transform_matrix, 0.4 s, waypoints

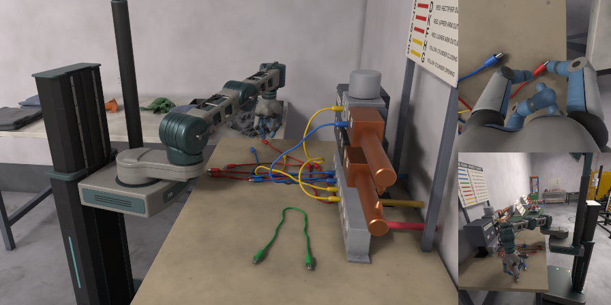R 334 524 47, -3 3 -100, 70 71 0, 17, tips 0 -18 157, 45 0 157, 0 18 158, 23 0 98. Base. Camera 758 -962 601, -35 86 -38, 93 36 -2
matrix: -0.710 0.704 -0.028 0.334 0.703 0.710 0.026 0.524 0.038 -0.002 -0.999 0.047; gripper: 0.017; thumb: 0.000 -0.018 0.157; index: 0.045 0.000 0.157; middle: 0.000 0.018 0.158; ring: 0.023 0.000 0.098
base: 0.000 0.000 0.000

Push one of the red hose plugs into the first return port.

matrix: -0.710 0.704 -0.028 0.335 0.703 0.710 0.025 0.524 0.038 -0.002 -0.999 0.039; ring: 0.023 0.000 0.099
